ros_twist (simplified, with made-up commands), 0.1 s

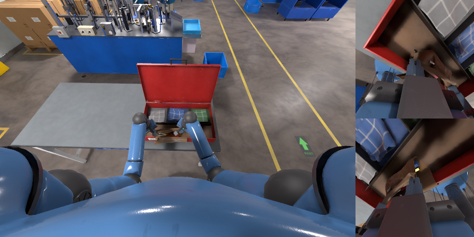R 477 -31 903, 14 16 -98, -54 -81 -21, 2. L 476 172 897, 15 -16 -98, 50 -84 21, 4. Base. Head 0 58. Camera 99 0 1671, 53 0 -85, 0 -100 0

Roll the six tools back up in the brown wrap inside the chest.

right_twist: {linear: {x: -0.010, y: 0.003, z: -0.005}, angular: {x: 0.10, y: 0.29, z: -0.55}}
right_gripper: {position: 0.000}
left_twist: {linear: {x: -0.011, y: -0.007, z: 0.000}, angular: {x: -0.10, y: 0.28, z: 0.53}}
left_gripper: {position: 0.002}
cmd_vel: {linear: {x: 0.000, y: 0.000}, angular: {z: 0.00}}
head: {pan: 0.00, tilt: 0.00}
